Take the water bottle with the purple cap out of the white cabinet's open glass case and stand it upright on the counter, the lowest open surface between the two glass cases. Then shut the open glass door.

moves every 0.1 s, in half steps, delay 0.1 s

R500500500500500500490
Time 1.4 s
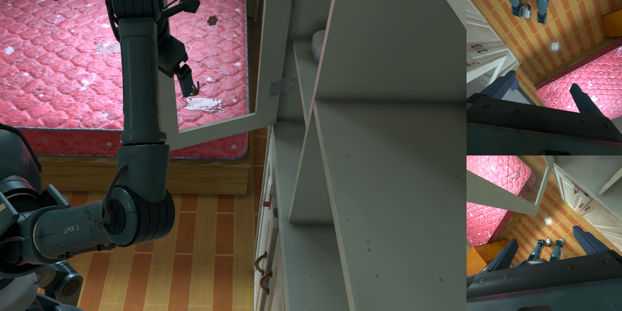C546 R469623420504590543580523445110e467626343 L388624503500600500430500572110e326604480

R508506503504500499500
R520516512509498494500
R535528519514498488500
R548538525519500485500
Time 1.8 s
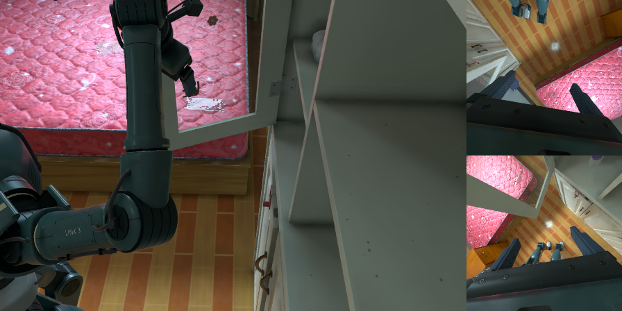C546 R473626422508587549582523447100e469630341 L388624503500600500430500572110e326604480

R559548531522502482500
R569556535522504478500
R573562536519506475500
R573564534514510476500
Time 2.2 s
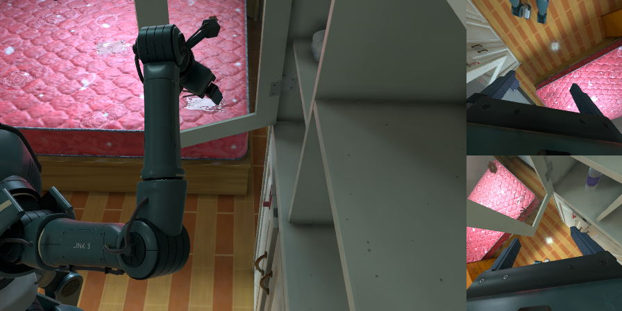C546 R485637429520578560583519448100e473638337 L388624503500600500430500572110e326604480

R574566532512512480500e509532485
R572566531509514483500
R570568529505516485500
R570570527503518486500
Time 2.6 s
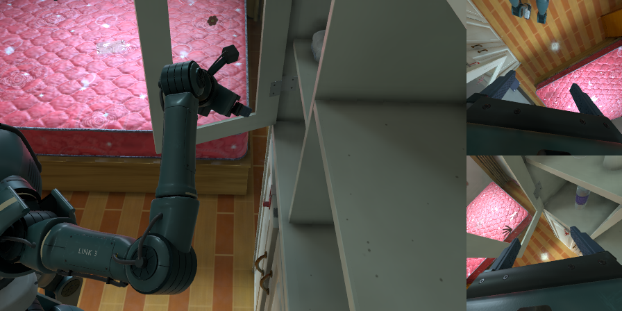C546 R503653436539568562580509440100e476647334 L388624503500600500430500572110e326604480

R568570527502518488500
R568572527501520492500
R569574525501520492500
R567574524503520492500e511508526
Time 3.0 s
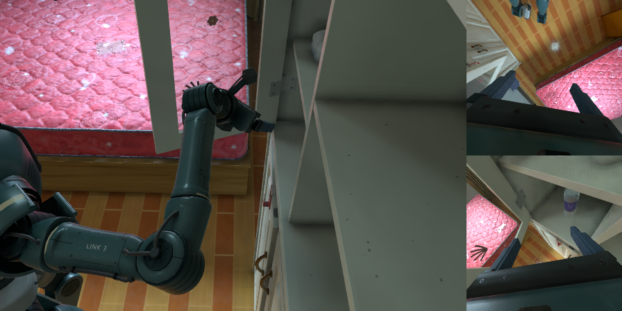C546 R518669442552564556571504430100e479651339 L388624503500600500430500572110e326604480

R567574524503522492500
R565574522503522492500
R567576520503522492500
R569572521504522491500
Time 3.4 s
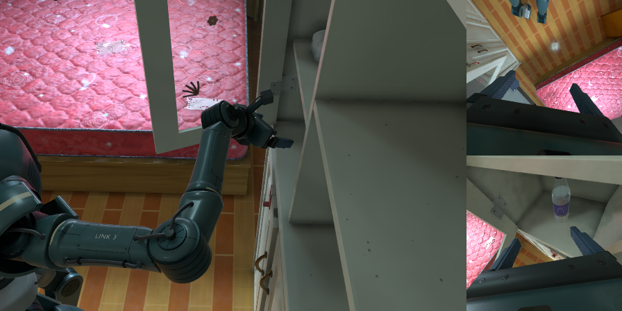C546 R532686447564560549559502420100e482654347 L388624503500600500430500572110e326604480

R570572519504522491500
R570570519504522489500
R566564516504522491500e510520559
R561554513503520492500
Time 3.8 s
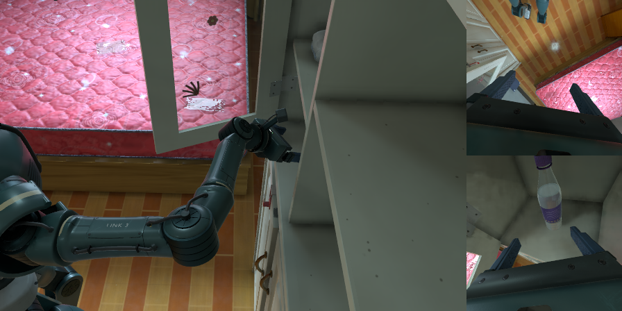C546 R547701451575554539546500411100e485659358 L388624503500600500430500572110e326604480

R551542511501516494500
R539532507501514496500
R524518504503510496500
hold
